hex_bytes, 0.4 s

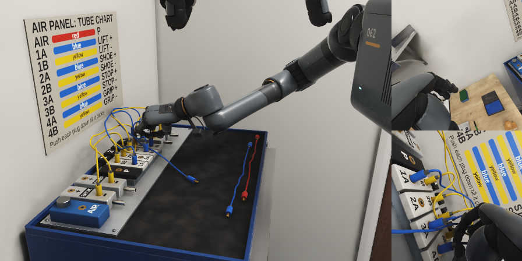R -139 390 992, -36 81 46, -93 -34 -13, 0, tips 15 39 105, 25 53 107, 6 44 68, -13 42 60. L 45 11 318, 0 100 0, 100 0 -1, 96, tips 17 13 122, 29 -106 123, 6 -107 125, -18 -107 121. Base. Camera 453, 0 35 94, 100 0 0

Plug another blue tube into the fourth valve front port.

7E38157BE800800800FFF8088247EB8007DC7EC8008027E97FE80B7EC800800800800800800000800800800800800800800800800800800800800800800
